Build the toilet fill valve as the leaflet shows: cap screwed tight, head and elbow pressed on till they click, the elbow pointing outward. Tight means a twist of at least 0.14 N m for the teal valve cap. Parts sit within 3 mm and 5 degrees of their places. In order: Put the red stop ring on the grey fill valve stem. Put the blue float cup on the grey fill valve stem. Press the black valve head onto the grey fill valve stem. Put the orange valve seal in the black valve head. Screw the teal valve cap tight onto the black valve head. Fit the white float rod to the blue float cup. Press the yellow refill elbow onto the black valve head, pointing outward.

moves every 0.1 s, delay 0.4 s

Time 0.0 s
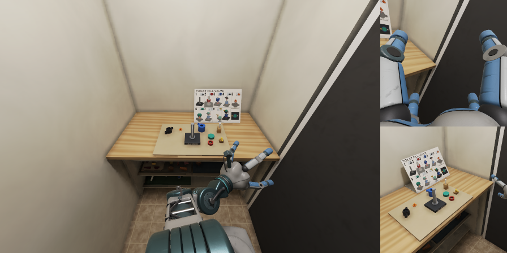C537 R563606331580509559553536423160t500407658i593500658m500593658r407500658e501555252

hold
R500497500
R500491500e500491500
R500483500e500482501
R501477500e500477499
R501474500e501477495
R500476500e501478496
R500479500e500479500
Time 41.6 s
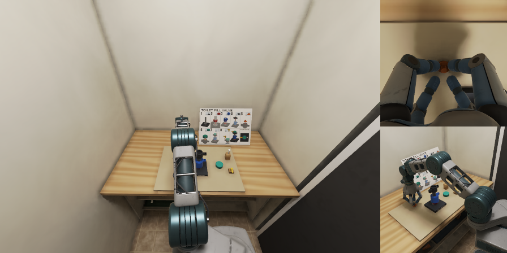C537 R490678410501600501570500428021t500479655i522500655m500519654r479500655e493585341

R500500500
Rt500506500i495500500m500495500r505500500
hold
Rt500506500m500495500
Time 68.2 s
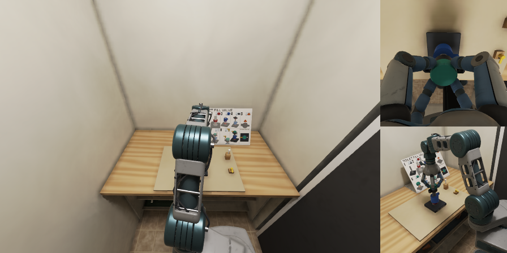C537 R514642379501600499571499430043t500469656i532500657m500531657r469500657e502559311

Ri463501479m501462478r535501480
R500501499500501500500i464501480m501462478r535501481
R500501500500505500500i464501480m501462478r535501481
R500501500500509500500i464501480m501462478r535501481
R500501500500510500500i464501480m501462478r535502481
R500501500500511500500i464502479m501462478r535502480
R500501500500511500500i464502479m501462478r535502480
R500501500500511500500i464502480m501462478r535502481
R500501500500512500500i464502480m501462478r535502481
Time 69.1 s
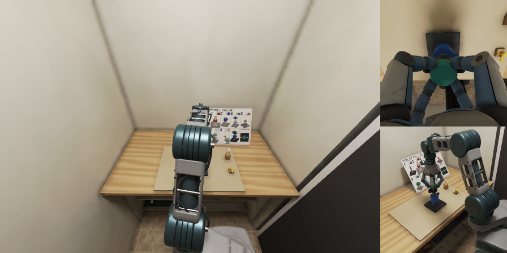C537 R514642379500600499568499426043t500469656i532500657m500531657r469500657e502559311

R500501500500511500500i464502480m501462478r535502481
R500501500500509500500i464502480m501462478r535502481
R500501500500506500500i464502480m501462478r535502481
R500501500500505500500i464502480m501462478r535502480
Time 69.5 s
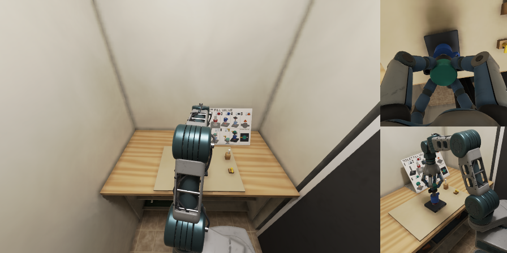C537 R514642379500600499556499417043t500469656i532500657m500531657r469500657e502559310

R500501500500505500500i464502480m501462478r535502480
R500501500500504500500i464502480m501462478r535502480
R500500500500500500500i464502479m501462478r535502480
Ri464502480m501462479r535502481
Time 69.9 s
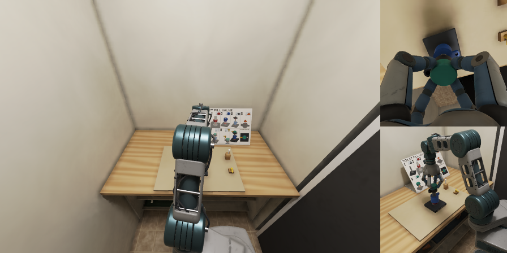C537 R514642379500600499544499410043t500469656i532500657m500531657r469500657e502559310

Ri464502480m501462478r535502481
Ri464502480m501462478r535502480
Ri464502480m501462478r535502480
Ri464502480m501462478r535502480
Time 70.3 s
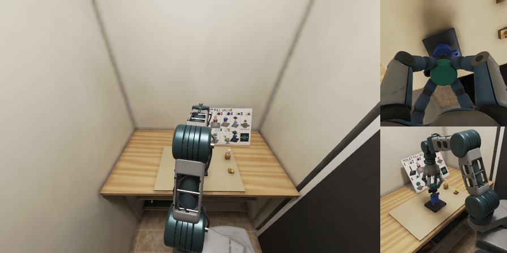C537 R514642379500600499541499409043t500469656i532500657m500531658r469500657e502559310

R500501500500496500500i464502480m501462478r535502480
R500502500500490500500i464502480m501462478r535502480
R500503500500490500500i464502480m501462478r535502480
R500503500500494500500i464502480m501462478r535502480
Ri464502480m501462478r535502480
Ri464502480m501462478r535502480
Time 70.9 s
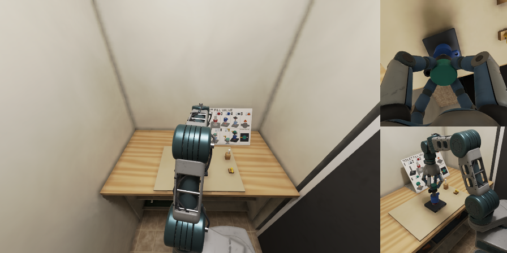C537 R514642379500600499544499410043t500469656i532500657m500531657r469500657e502559310

Rt500518492i468502484m501466482r530502484
Rt500514495i476502491m501470487r523502492
Rt500497503i503502503m501490499r497502504
Rt500470507i549501504m500526506r455501506
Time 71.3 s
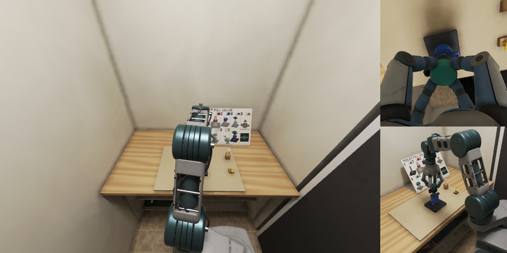C537 R514642379501600500552500415043t500469656i532500657m500531657r469500657e502559310

Rt500447503i580500489m500553502r415500487
Rt500454501i576500484m500553501r423500484
Rt500469495m500538496r451500481
Rt500484495i521500488m500523494r480500487
Ri512500491r486500489
Ri510500492m500506498
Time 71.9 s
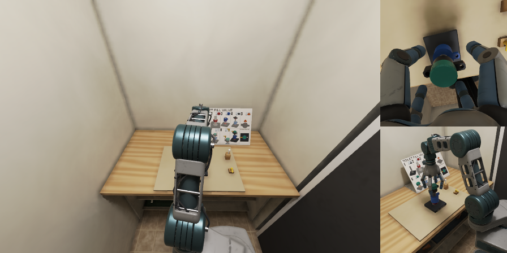C537 R514643379501600499553499415112t500431663i585500660m500561664r415500661e502559310

R501492500t500511500m500490499r493500494
R502479500
R514478503502497498500t500511500m500489500
R532488507506491496500t500510499m500490499
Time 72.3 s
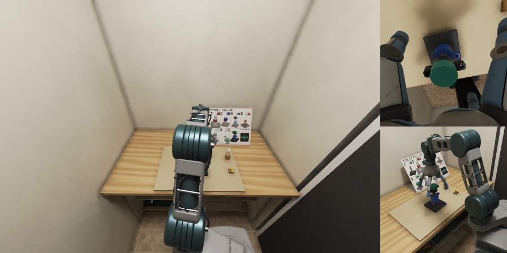C537 R514643379501600500553499415160t500408658i618500643m500592658r381500642e502559310

R542501509510486493500t500511500m500489500
R543510508513482489500t500511500m500489500
R541514507515479486500t500512500m500489500
R540516508515478485500t500511500m500489500
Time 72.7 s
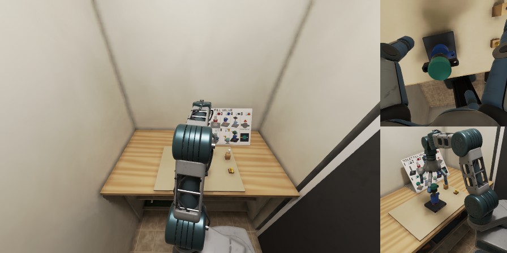C537 R518636380502600502556501417141t500420658i624500638m500580658r376500638e503558309

R540516509514479483500t500511500m500489500
R539518510513480482500t500512500m500489500
R538519511512482481500t500512500m500488500
R537520512511483482500t500512500m500488500
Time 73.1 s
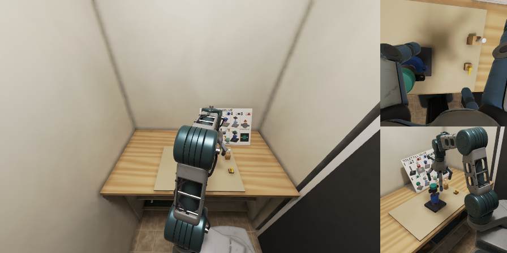C537 R537640384514596524577504436114t500435658i624500638m500568658r376500638e505556305

R533518511508488486500t500512500m500488500
R526515510505493491500t500513500m500488500e513511510
R517510507t500511500m500487500e509508507
Rt500506500m500488500e504504503
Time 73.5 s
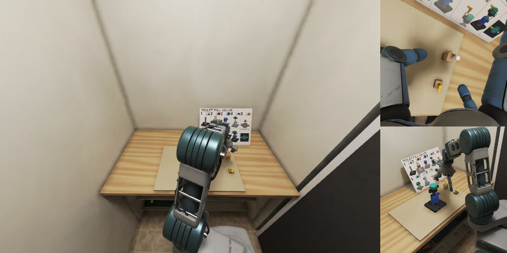C537 R552646389526586543591493458090t500447658i624500638m500556658r376500638e507557303

Rt500503500m500494500
Rt500503499m500496499
Rt500501500
Rm500499500
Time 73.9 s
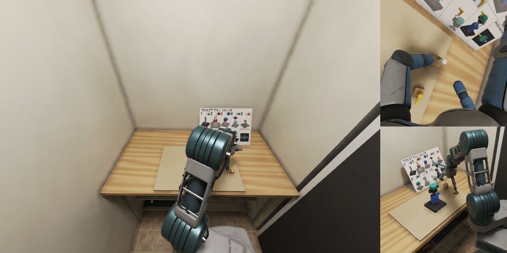C537 R564653393532578553593483469058t500464658i624500638m500540658r376500638e513560308

R501500501499500500500t500505500m500495500
R502500504496500502500
R505501509492500505500t500505500m500495500
R507502511487500508500t500501500m500498500
R507502512483500510500t500506498i498500502m500490497r502500502
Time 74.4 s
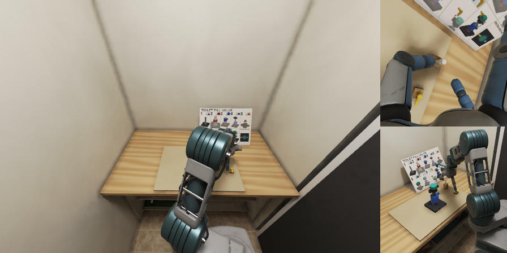C537 R564653393532578554593483469050t500466658i624500638m500535657r376500638e513560307

R507502512481500511500t500501500i500500499m500499500r499500500
R507504511481499512500t500507498i498500502m500491497r503500502
R506507509482499512500t500499501i501500499m500501501r499500499
R505510507482500511500m500502501
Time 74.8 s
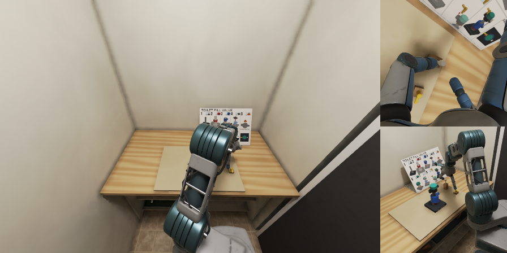C537 R565653395528584547594485470040t500471657i624500638m500530657r376500638e516562313

R504513506484500510500
R503515505488500508500
R502515503494500504500t500499500
R500512501
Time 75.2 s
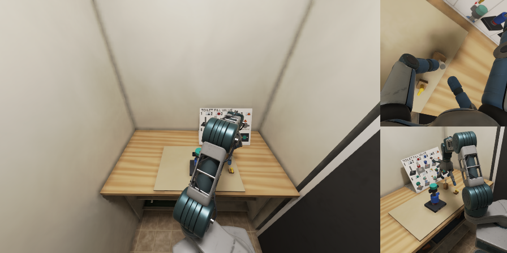C537 R568655400511598518596494474029t500476656i623500639m500524656r378500639e526567329

R499506500
hold
hold
hold
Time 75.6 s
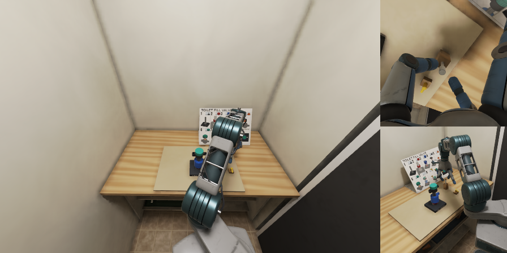C537 R569661401500600500597500475035t500473657i624500638m500527657r376500638e534574341

Rt500505500m500496500
hold
Rm500496500
Rt500505500m500496500
Rt500505500m500496500
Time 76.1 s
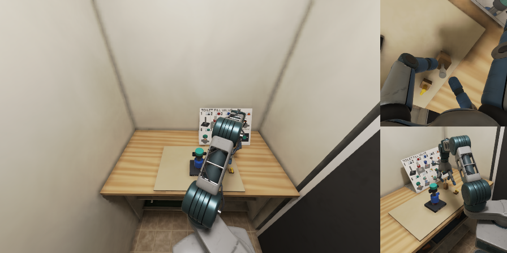C537 R569663401500600500597500475036t500473657i624500638m500527657r376500638e535575341

Rt500505500m500496500
Rt500505500m500496500
Rt500505500m500496500
Rt500505500m500496500
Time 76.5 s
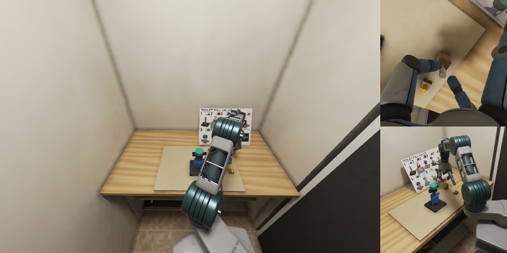C537 R569663401500600500597500475026t500478657i624500638m500523657r376500638e535575341

Rt500505500m500496500
Rt500503500m500495500
Rt500503498m500495497r501500501
Rt500509494i497500503m500486492r506500505
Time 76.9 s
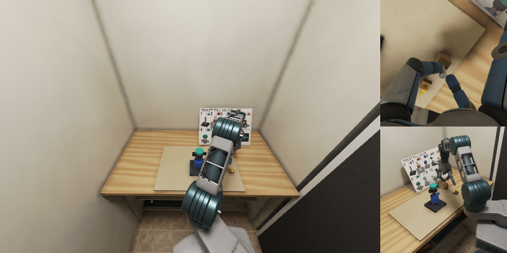C537 R569663401501600500597500475015t500484657i624500638m500519657r376500638e535575341

Rt500514491i493500506m500479487r507500506
R500499500i493500506r507500506
R500493500i493500506m500479488r507500505
R500486500i493500505r507500505
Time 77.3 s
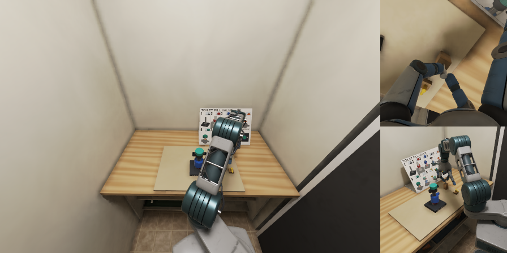C537 R569663401501600500597500475010t500487658i624500638m500517658r376500638e535575341

R500478500i493500505r507500505
R500472500i493500505r507500505
R500469499i493500505r507500505
R496468498500497501500i493500505r507500504
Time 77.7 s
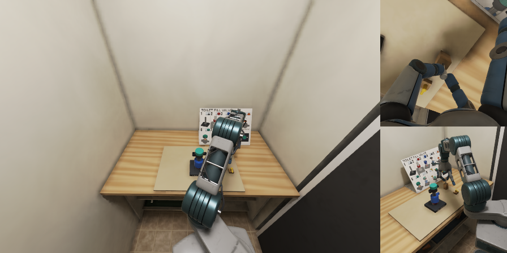C537 R568663401500600500597500475008t500489656i618500643m500515657r382500644e535574341

R486469494500486501500i496500502r507500504
R477472489500475500500i500500499r506500503
R472475486500465499500i503500498r506500503
R471478485500459499500i502500499r505500502
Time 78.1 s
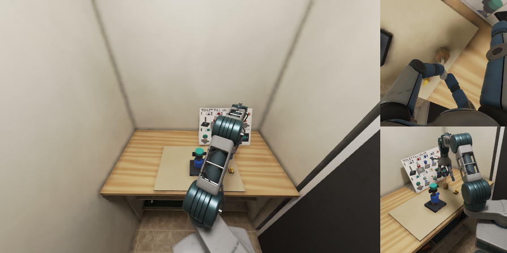C537 R568651401501600501597499475008t500489656i609500650m500515657r392500650e534571339

R471479485499457500500i495500503r504500502
R470479486499456500500i497500502
R470479487500456500500i499500500
R470479485500456500500i500500499
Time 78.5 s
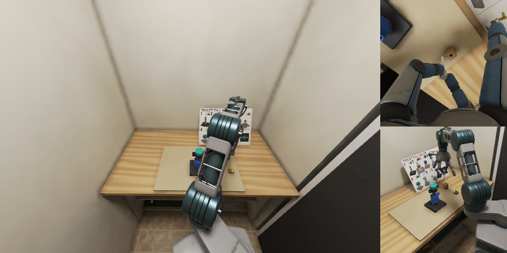C537 R560638397501600502600499509008t500489656i606500652m500515657r399500654e528565332

R470481485500456499500
R468484485500457499500i496500502m500479487
R465488483500460499500i493500503e480496479
R465492483500467499500
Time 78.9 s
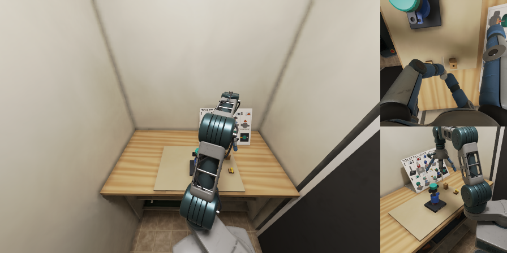C537 R549630392500600502579499562008t500489656i604500653m500515657r402500656e520559323

R469497485499480499500
R478500489499491500500
R489501495
hold
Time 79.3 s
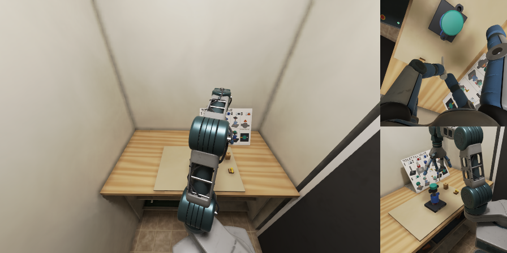C537 R533622384500600503519497598007t500489656i602500654m500515656r403500656e512556313

hold
hold
hold
R500500499
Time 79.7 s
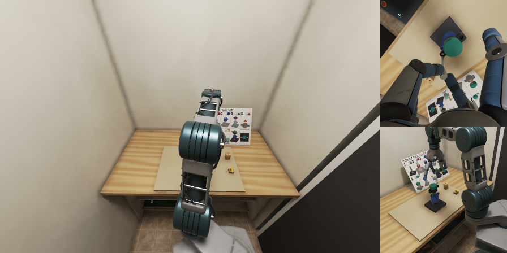C537 R523622379500600503499497600007t500488656i598500655m500515656r403500656e507555307

R500502499
R500504498
R500506498
R500506499
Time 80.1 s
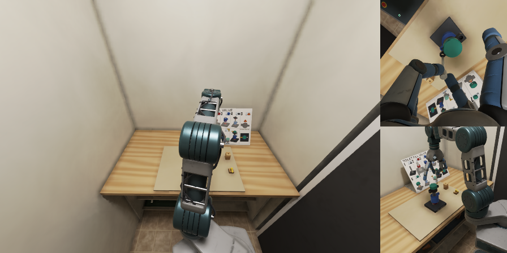C537 R523622379500600503499497600007t500488656i598500655m500515656r403500656e507555307

R500506500
R500506500
R500505500
R500505500
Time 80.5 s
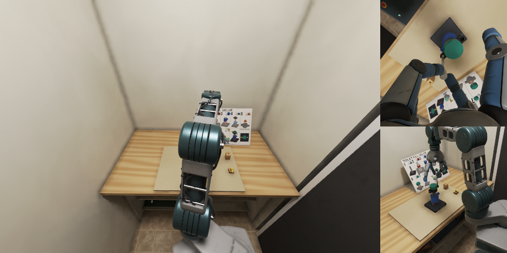C537 R523624379500600503499497600007t500488656i598500655m500515656r403500656e507555307

R500506500
R500506500
R500505500
R500505500
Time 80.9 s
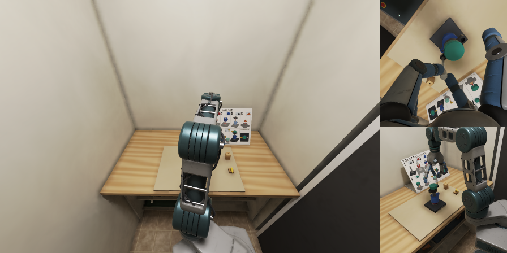C537 R523626379500600503499497600007t500488656i598500655m500515656r403500656e507555307

R500506500
R500506500
R500505500
R500505500
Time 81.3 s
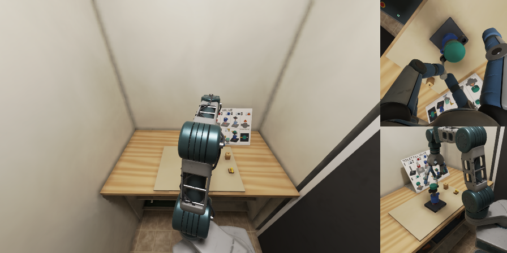C537 R523628379500600503499497600007t500488656i598500655m500515656r403500656e507555307

R500506500
R500506500
R500506500
R500505500
